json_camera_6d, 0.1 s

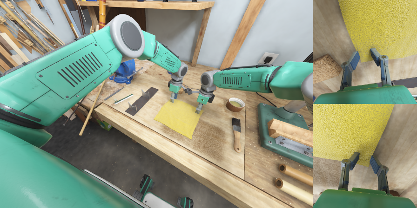R 260 35 643, 1 71 70, 55 -59 59, 31. L 119 -33 709, 0 71 71, -55 59 -59, 31. Base. Camera 498, 0 -70 -71
{"right": {"position": [0.260, 0.035, 0.643], "rotation": [-0.838, -0.381, 0.391, 0.546, -0.593, 0.592], "gripper": 0.031}, "left": {"position": [0.119, -0.033, 0.709], "rotation": [0.838, 0.385, -0.388, -0.546, 0.592, -0.592], "gripper": 0.031}, "base": [0.000, 0.000, 0.000]}

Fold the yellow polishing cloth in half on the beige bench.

{"right": {"position": [0.259, 0.039, 0.645], "rotation": [-0.836, -0.386, 0.390, 0.549, -0.596, 0.587], "gripper": 0.022}, "left": {"position": [0.118, -0.029, 0.710], "rotation": [0.838, 0.387, -0.385, -0.546, 0.597, -0.588], "gripper": 0.022}, "base": [0.000, 0.000, 0.000]}
